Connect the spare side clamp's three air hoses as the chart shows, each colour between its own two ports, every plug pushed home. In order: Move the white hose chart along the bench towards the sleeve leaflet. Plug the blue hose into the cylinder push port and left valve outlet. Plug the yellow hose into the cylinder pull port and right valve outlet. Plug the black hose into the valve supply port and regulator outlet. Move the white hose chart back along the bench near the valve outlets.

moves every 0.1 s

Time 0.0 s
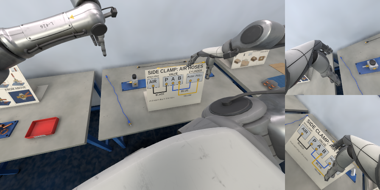C553 R576584354500600500456500590104t509490633i525612635m507613635r489613631e624489268 L449566380500600500544500410103t509510633i525388635m507387635r489387631e395536298 E473553

R500499498 L499499498
L496500496t501496501i500504501m500504500r500504500
L490501492499500501500t501493501i500507501m500507500r500507500
L480502485499500503500t502490500i500510500m500510500r500510500
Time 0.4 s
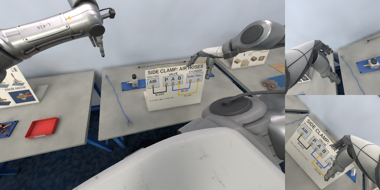C553 R576585354500600500456500590104t509490633i525612635m507613635r489613631e624489267 L446566378499600499544500410094t510504634i525394636m506393635r489392631e393537297 E473553

L470503478498500504500t502490500i500510500m500511500r500510500
L463504473497500505500t502491500i500510500m500511500r500511500
L458506470497500506500t502491500i500510500m500511500r500511500
L457506469496500507500t502490500i500510500m500511500r500511500e470498473
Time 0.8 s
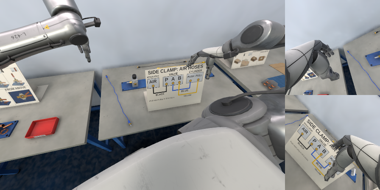C553 R577584354500600500456500590104t509490633i525612635m507613635r489613631e624489267 L430569367490599496544501410069t512492634i525407636m506407635r489406631e381538288 E473553

L456506468496500506500t502490500i500510500m500511500r500511500
R500499499 L456506468496500506500t502490500i500510500m500511500r500511500
L456506468496500507500t501491500i500504500m500505500r500505500
L455506468496500507500t500497500i500505500m500504500r500504500
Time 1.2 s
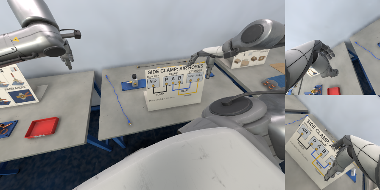C553 R577584354500600500456500590104t509490633i525612635m507613635r489613631e624489267 L410571353481598491544501410046t513480634i525417636m506418635r489417631e369537275 E473553

L456506469496500506500t500498500e477497466
L456506469496499506500t500497499i500505499
L456506468496499507500t501487498i499508498m500505499
L456507468496500506500t500499500i500501500m500501500
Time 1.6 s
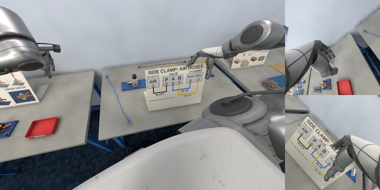C553 R577584354500600500456500590104t509490633i525612635m507613635r489613631e625489268 L391575340471595486544500410034t515473633i524424634m506422635r489419631e358537259 E473553

L456506469497500506500i500497501m500499500
L460506471497500506500t499506501
L465506475497500505500e490496468
L474504481497500504500
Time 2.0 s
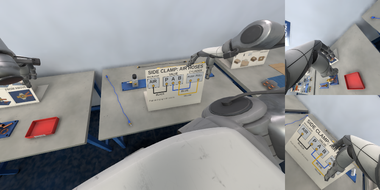C553 R577584355500600500456500590104t509490633i525612635m507613635r489613631e625489268 L374577329464592483544500410042t514478634i525420636m506420635r489419631e352537243 E473553

L483502487498500503500
L491500493
hold
L500499498
hold
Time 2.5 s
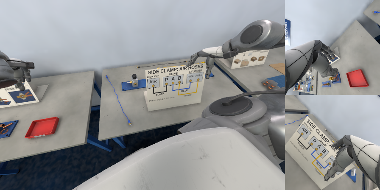C553 R577584355500600500456500590104t509490633i525612635m507613635r489613631e625489268 L370578327462591481544500410042t514478634i525420636m506420635r489419631e351536238 E473553

hold
L500499499
hold
L500499498
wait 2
L500499499
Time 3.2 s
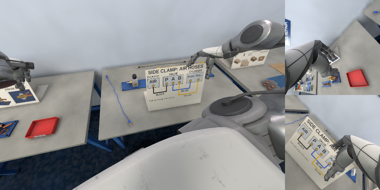C553 R577584355500600500456500590104t509490633i525612635m507613635r489613631e625489268 L370578327462591481544500410042t514478634i525420636m506420635r489419631e351536238 E473553

R500496499e500496502 L500496499e500498502
R500490499e500490502 L500490499e500491502
R500482498e500483501 L500482498e500484501
R500475498e499479500 L500475498e500479501
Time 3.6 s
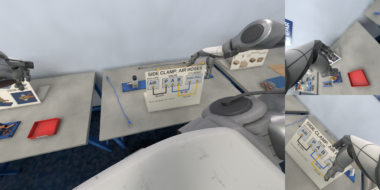C553 R577584354500600500456500590104t509490633i525612635m507613635r489613631e625490268 L370577327462591481544500410042t514478634i525420636m506420635r489419631e351537238 E473553

R500473498e499478499 L500474498e501478502
R500476499e500479501 L500477498e500479502
R500479499e500479503 L500479499e500480502
R500481499e500479504 L500481499e500480502
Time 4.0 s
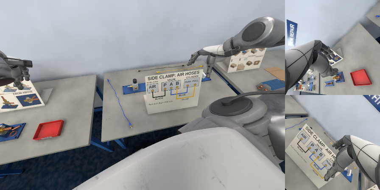C553 R577583355500600500456500590104t509490633i525612635m507613635r489613631e624490267 L370576327462591481544500410042t514478634i525420636m506420635r489419631e351537238 E473553

R500486498e500480506 L500486499e500483501
R500493498e500489505
hold
hold
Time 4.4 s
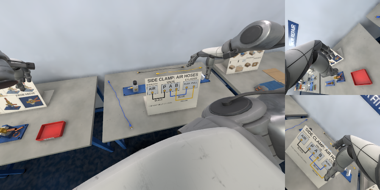C553 R577584354500600500456500590104t509490633i525612635m507613635r489613631e624489268 L370578327462591481544500410042t514478634i525420636m506420635r489419631e351536238 E473553

hold
hold
B500499500
B499494497
R501499499 B497485492
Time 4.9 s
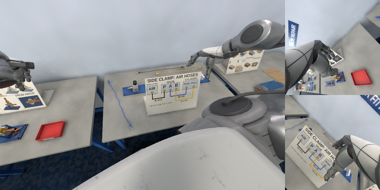C553 R577584355500600500456500590104t509490633i525612635m507613635r489613631e625489268 L371578327463591482544500410042t514478634i525420636m506420635r489419631e352536238 E473553

B495475488
B494465484
B492457479
B490449475
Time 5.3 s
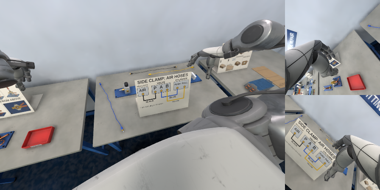C553 R577584355500600500456500590104t509490633i525612635m507613635r489613631e626489268 L371578327463591482544500410042t514478634i525420636m506420635r489419631e352536239 E473553

B489444473
B489440471
B488438469
B487437469
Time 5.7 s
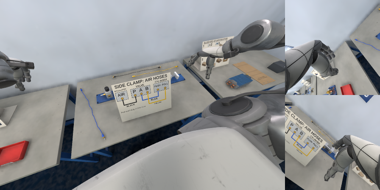C553 R577584354500600500456500590104t509490633i525612635m507613635r489613631e625489268 L370578327462591481544500410042t514478634i525420636m506420635r489419631e351536238 E473553

B488438470
B489441471
B489445473
B490451477
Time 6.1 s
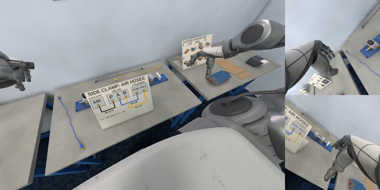C553 R576585354500600500456500590104t509490633i525612635m507613635r489613631e624489267 L370578326462591481544500410042t514478634i525420636m506420635r489419631e350536238 E473553

B492459480
B494468484
B496477489
B498487494
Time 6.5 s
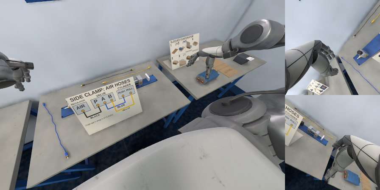C553 R576584354500600500456500590104t509490633i525612635m507613635r489613631e623489268 L370577326462591481544500410042t514478634i525420636m506420635r489419631e349536237 E473553

L497500498
hold
hold
hold
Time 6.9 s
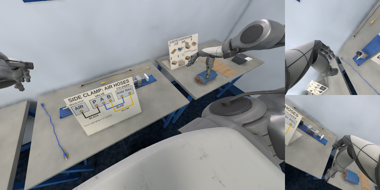C553 R577584354500600500456500590104t509490633i525612635m507613635r489613631e625489268 L370578327463591481544500410042t514478634i525420636m506420635r489419631e352536238 E473553

hold
hold
hold
hold
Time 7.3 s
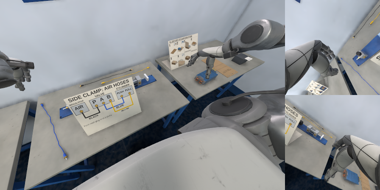C553 R577584355500600500456500590104t509490633i525612635m507613635r489613631e624489268 L370578327462591481544500410042t514478634i525420636m506420635r489419631e351536238 E473553

hold
E507500
E530500
E561500
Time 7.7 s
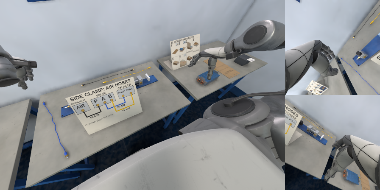C553 R581584352500600500459500591104t509490633i525612635m507613635r489613631e626489264 L374578331462591483541500409042t514478634i525420636m506420635r489419631e351536243 E475553

E586500
E592500
E576500
hold
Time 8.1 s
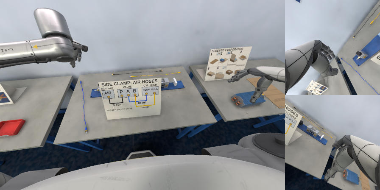C553 R618584316500600500494500600104t509490633i525612635m507613635r489613631e628489218 L416578370458591497506500400042t514478634i525420636m506420635r489419631e364536295 E496553

hold
hold
hold
hold
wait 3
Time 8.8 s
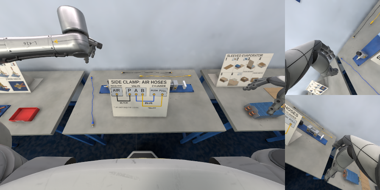C553 R623584307500600500501500600104t509490633i525612635m507613635r489613631e627489208 L427578375458591500498500400042t514478634i525420636m506420635r489419631e369536305 E500553

R498499501
R496499504501499502500
R494499509502498504500
R491499514503498505500e511508512
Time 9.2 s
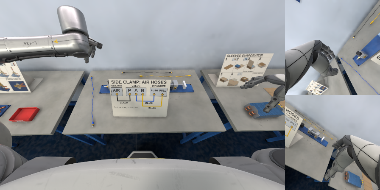C553 R621584310496600502499498600104t509490633i525612635m507613635r489613631e629491209 L427578376458591500498500400042t514478634i525420636m506420635r489419631e369536305 E500553

R489499519503498506500e513507516
R486499524504497508500e517513518
R483498528505497510500e519517520
R480498531505497511500e521520523
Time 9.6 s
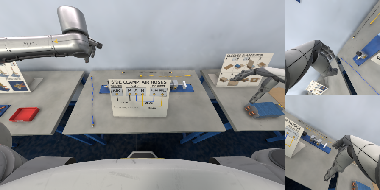C553 R614584322483598507496493600104t509490633i525612635m507613635r489613631e635496216 L427578375458591500498500400042t514478634i525420636m506420635r489419631e369536305 E500553

R478497534506497512500e522524527
R476496537506497514500e523528530
R473495540507497515500e523532533
R471495543507497516500e521534537
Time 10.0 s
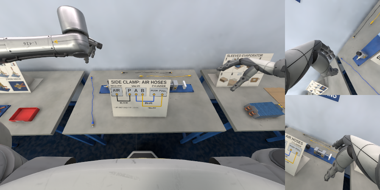C553 R603582340462592513493483598104t509490633i525612635m507613635r489613631e645507229 L427578375458591501498500400042t514478634i525420636m506420635r489419631e369536305 E500553

R469495545506498517500
R468496546506499518500
R466496547506499519500
R463497547504499520500
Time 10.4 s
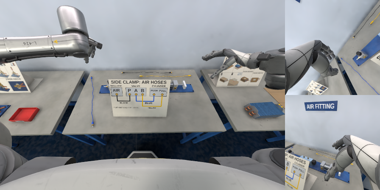C553 R589580360438577517496475597104t509490633i525612635m507613635r489613631e652524246 L427578375458591501498500400042t514478634i525420636m506420635r489419631e369536305 E500553

R461499547502500521500e503551552
R458501546501500521500e498551551
R454504544499500521500
R450507541497500521500
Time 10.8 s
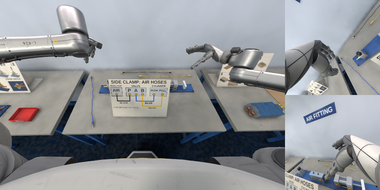C553 R570581380417554515502476597104t509490633i525612635m507613635r489613631e652544268 L427577375458591501498500400042t514478634i525420636m506420635r489419631e369536305 E500553

R446510537495500521500e479560550
R441513532493499521500e472558549
R434514526491497521500e466554547
R428514520490496520500e459554544
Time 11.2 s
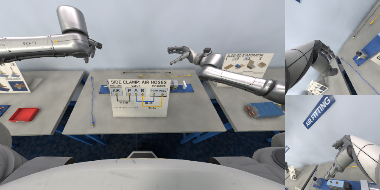C553 R543586393404526506503489599104t509490633i525612635m507613635r489613631e641567288 L427578375458591501498500400042t514478634i525420636m506420635r489419631e369536304 E500553

R421515515488495515500e453550543
R417517512487493504500e447539544
R423517508488490489500e448520544
R440516503490489477500e454502540
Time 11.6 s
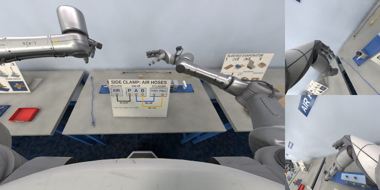C553 R511594398404527489491508599104t509490633i525612635m506613635r489613631e621581307 L427578375458591500498500400042t514478634i525420636m506420635r489419631e370536304 E500553

R457513500493490471500e459490536
R469509497495491470500e462484532
R476506494495491471500e463482529
R481503491495490472500e463479527
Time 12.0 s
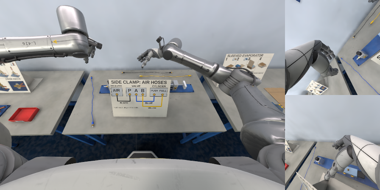C553 R498600396426561472483523596104t509490633i525612635m506613635r489613631e605576321 L427578375458591500498500400042t514478634i525420636m506420635r489419631e370536304 E500553

R485500489496490473500e464478524
R489497488496491475500e465479521
R493494487496492476500e466479518
R496491486497492477500e467481515
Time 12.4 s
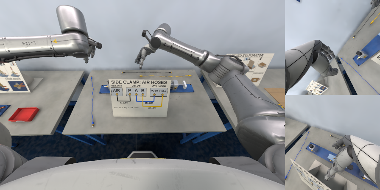C553 R495600391457581459482536591104t509490633i525612635m506613635r489613631e592567329 L427578375458591500499500400042t514478634i525420636m506420635r489419631e370536304 E500553

R499489487497492479500e468482513
R501489487497493482500e472483511
R502488488498494484500e475485509
R503488490498495485500e477486507
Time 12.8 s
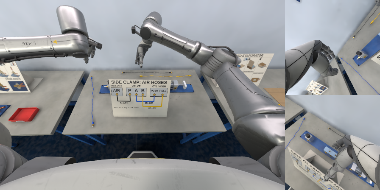C553 R496595385483587453484545588104t509490633i525612635m506613635r489613631e581561334 L427578375458591500498500400042t514478634i525420636m506420635r489419631e370536304 E500553

R503489491498495488500e479489506
R502490492498496490500e483489504
R502492493499497492500e486492503
R502494495499498495500e490494502
